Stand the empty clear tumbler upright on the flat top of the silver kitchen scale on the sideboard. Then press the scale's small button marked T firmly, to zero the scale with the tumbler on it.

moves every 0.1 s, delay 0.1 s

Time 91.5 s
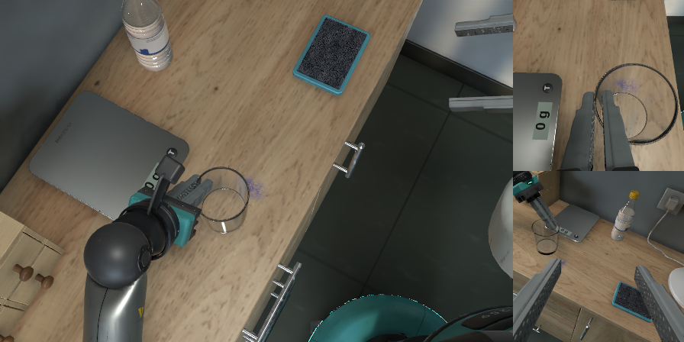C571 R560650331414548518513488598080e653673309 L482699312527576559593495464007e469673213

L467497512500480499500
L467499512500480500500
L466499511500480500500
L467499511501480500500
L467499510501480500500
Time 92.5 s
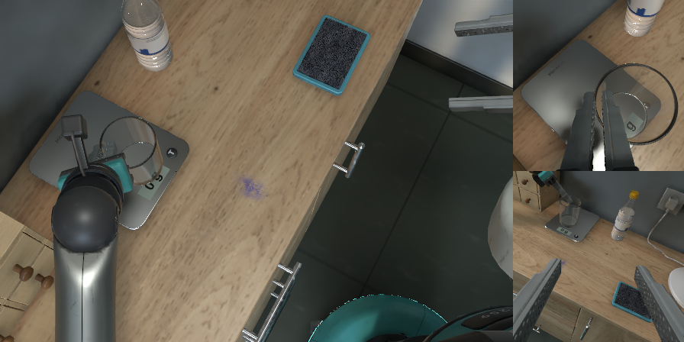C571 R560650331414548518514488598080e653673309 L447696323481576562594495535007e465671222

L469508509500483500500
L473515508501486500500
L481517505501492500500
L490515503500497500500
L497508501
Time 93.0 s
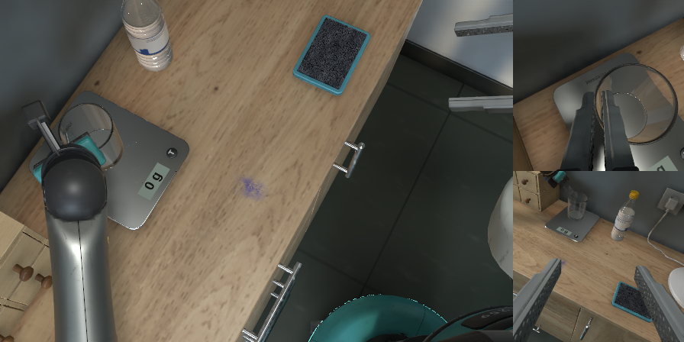C571 R560650331414548518514488598080e653673309 L432702328465576555581495559007e466674231

L500502500
hold
hold
hold
L500501500
L500503500
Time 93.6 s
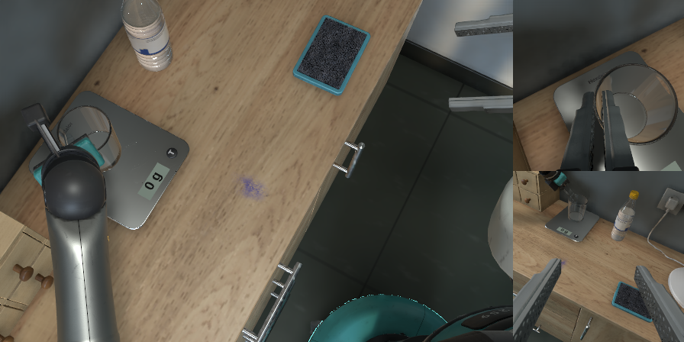C571 R560650331414548518513488598080e653673309 L431704328464576554580495559007e466674231

L501504500
L501504500
L500504500
L500505499
L500499500500500500500
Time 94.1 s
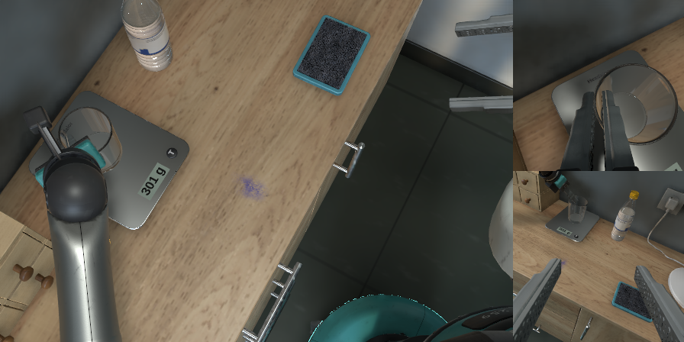C571 R560650331414548518513488598080e653673309 L431706328464575555580495559007e466675231

hold
L500499500
hold
hold
hold
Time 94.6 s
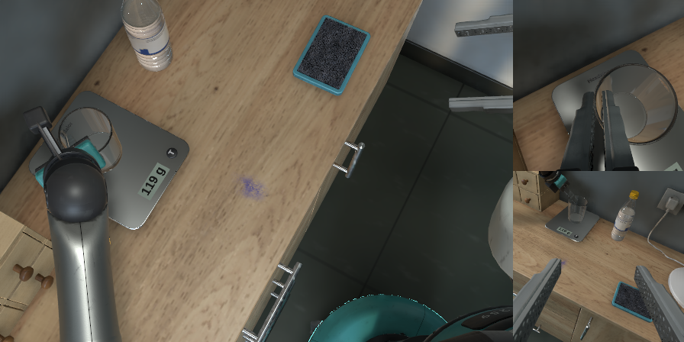C571 R560650331414548518513488598080e653674309 L431706328464576555580495559007e466675231

L500500500500500500523
hold
hold
hold
hold
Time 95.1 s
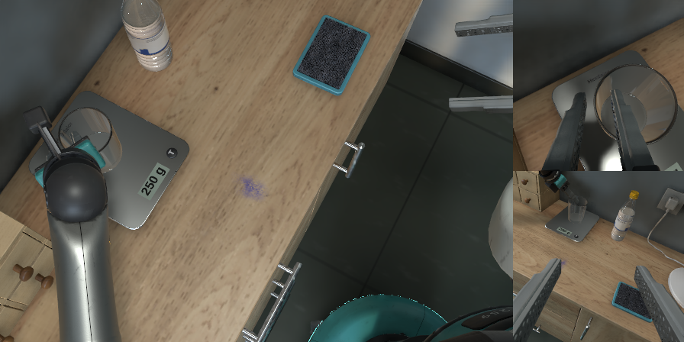C571 R560650331414548518513488598080e653673309 L431705328464576555580495559030e466675231

hold
L500500499
L503494495
L507487490
L511478484
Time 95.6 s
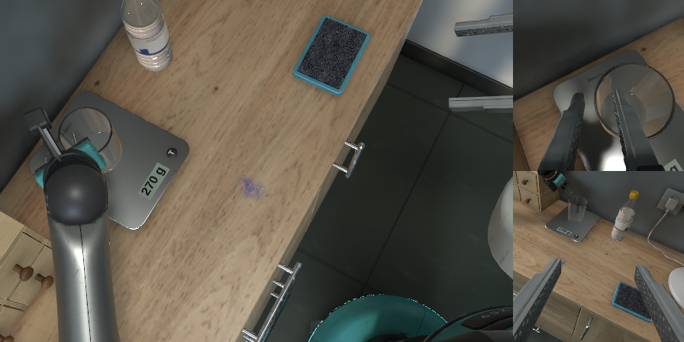C571 R560650331414548518513488598080e653673309 L431705327464576555580495559030e466675230

L515473480499500500470
L526481485499502500500
L537495495499504501500
L543511504499505501500
L543521509499506501500
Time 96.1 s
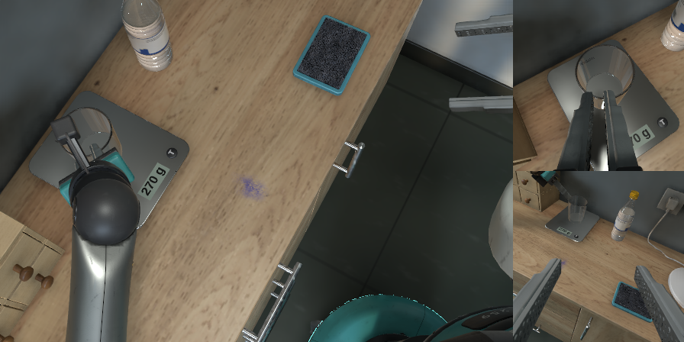C571 R560650331414548518513488598080e653674309 L445696321465576556583497556006e465672223

L540529511499506501500
L538533511500507501500
L534534509500507501500
L528533507499506501500
L521526506499504501500
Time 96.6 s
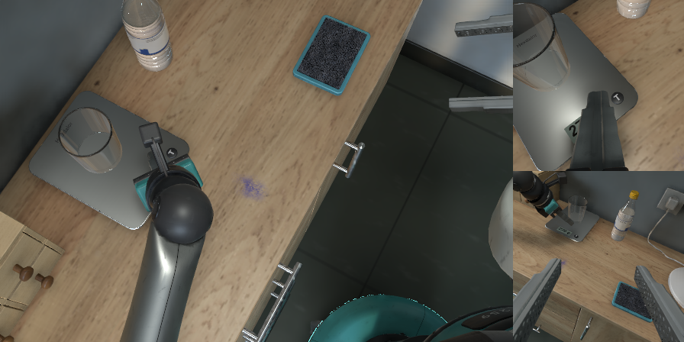C571 R560650331414548518513488598080e653673309 L465712326470576558589499546000e471681226

L513517504500502501500
L507508502
L502503500500501500500
hold
hold
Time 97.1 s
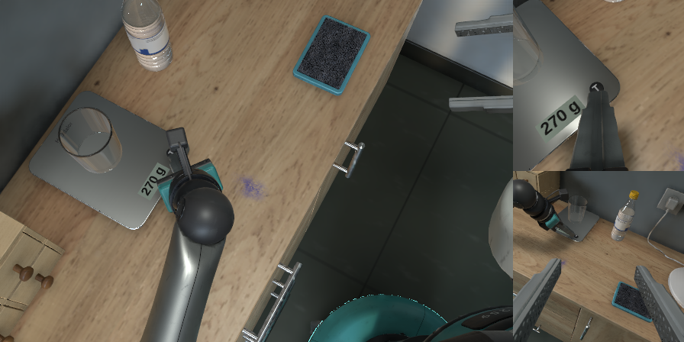C571 R560650331414548518514488598080e653673309 L470718328471576559590500543000e475686227

hold
L499500502
L498501503
L498501504
L498501504
L498501504
